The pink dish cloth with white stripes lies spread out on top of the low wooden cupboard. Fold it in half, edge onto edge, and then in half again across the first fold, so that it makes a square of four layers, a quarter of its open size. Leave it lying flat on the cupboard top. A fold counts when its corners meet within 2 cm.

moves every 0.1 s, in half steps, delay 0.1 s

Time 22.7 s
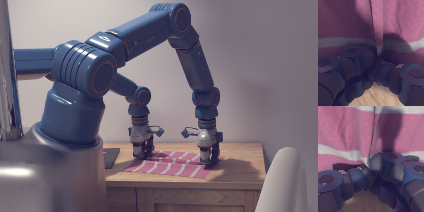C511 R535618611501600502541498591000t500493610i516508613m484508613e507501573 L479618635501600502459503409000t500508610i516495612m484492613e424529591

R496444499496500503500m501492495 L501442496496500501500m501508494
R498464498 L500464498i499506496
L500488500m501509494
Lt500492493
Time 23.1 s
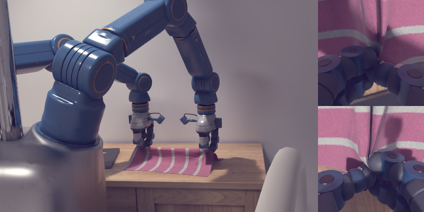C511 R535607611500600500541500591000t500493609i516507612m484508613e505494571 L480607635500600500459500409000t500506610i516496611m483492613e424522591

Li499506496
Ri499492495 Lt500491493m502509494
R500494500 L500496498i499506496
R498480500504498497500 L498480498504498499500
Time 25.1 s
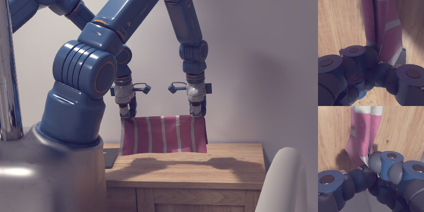C511 R528578615505596527515472595000t500493610i517507613m484507613e501470553 L469578624504596527485527405000t500505609i517497611m482493613e417477575

hold
hold
hold
hold
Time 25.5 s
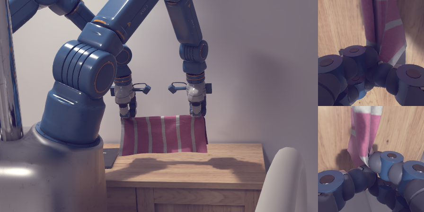C511 R528578615505596527515472595000t500493610i517507613m484507613e501470553 L469578624504596527485527405000t500505609i517497611m482493613e417477575

hold
hold
hold
hold
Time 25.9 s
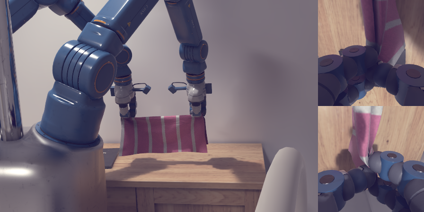C511 R528578615505596527515472595000t500493610i517507613m484507613e501470553 L469578624504596527485527405000t500505609i517497611m482493613e417477575

hold
hold
hold
hold
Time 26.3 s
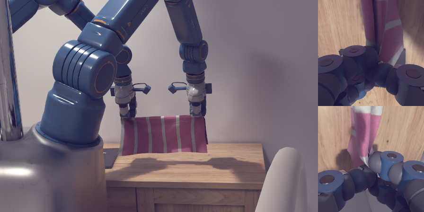C511 R528578615505596527515472595000t500493610i517507613m484507613e501470553 L469578624504596527485527405000t500505609i517497611m482493613e417477575

hold
hold
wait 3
Le516498479
Le532498462
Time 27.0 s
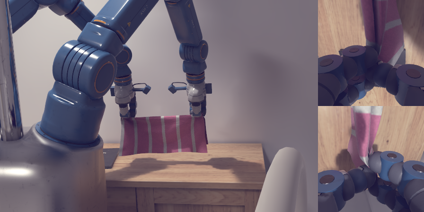C511 R528578615505596527515472595000t500493610i517507613m484507613e501470553 L469578624504596527485527405000t500505609i517497611m482493613e417477575

Le535500459
L500498498502498500500e534502461
Le532504462
Le532508462
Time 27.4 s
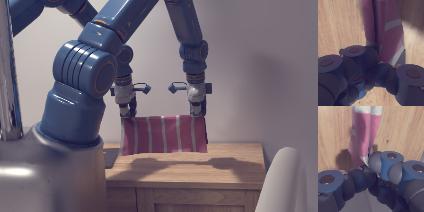C511 R528578615505596527515472595000t500493610i517507613m484507613e501470553 L469578624504596527485527405000t500505609i517497611m482493613e424477567

Le532512462
Le532516464
R500498500 L500500500e532518464
Le532520464
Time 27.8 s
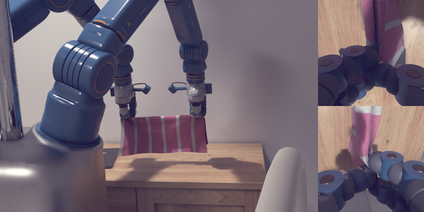C511 R528578615505596527515472595000t500493610i517507613m484507613e501470553 L469578624504596527486528405000t500505609i517497611m482493613e431479558

Le532524462
Le534530461
Le533534459
Le527530471
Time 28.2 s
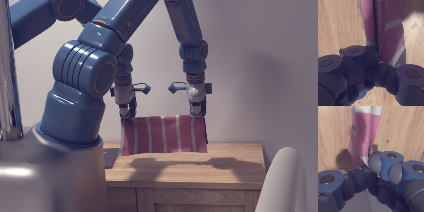C511 R528578615505596527515472595000t500493610i517507613m484507613e501470553 L469578624504596527486528405000t500505609i517497611m482493613e438484550

R501500504 L501500504
R502502510 L500502510
R503506518 L501506516
R504508522 L502508522
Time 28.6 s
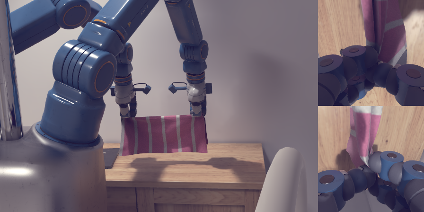C511 R528578616505596527515472595000t500493610i517507613m484507613e501470554 L469578625504596527486528405000t500505609i517497611m482493613e441489547

R504508524 L504510524
R502510524 L504510524502500500500
R502510522502500500500 L502510520504500499500
R503510514504500499500 L501510514504502499500
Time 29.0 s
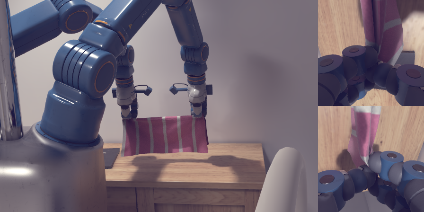C511 R529580622505596527515472595000t500493610i517507613m484507613e502474557 L470580630504596528486528405000t500505609i517497611m482493613e442492552

R503510504506500499500 L501510506504500499500
R499510496 L499510496504500499500
R495510487i498492494 L497510484
R495510474502500500500 L495510474502500500500
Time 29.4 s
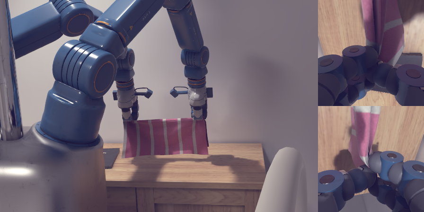C511 R529583623505595530515470594000t500493610i517507613m484507613e503475558 L470583632504595530486531406000t500505609i517497611m482493613e442493552

R495508462504500499500 L495508464504500499500
R493508452504500499500 L493508452506500499500
R492510445504500499500 L492510445
R491514443504500499500 L491514443504500499500
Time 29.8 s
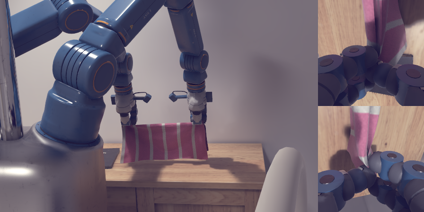C511 R528585617505595532514468594000t500493610i517507613m484507613e504473554 L469585626505594532486533407000t500505609i517497611m482493613e443491546

R491516443506500501500 L491518443504500499500
R492522445506500501500 L491524443506500501500
R493532448506500499500 L493530448508500501500
R491542453508500499500 L492540455508500499500
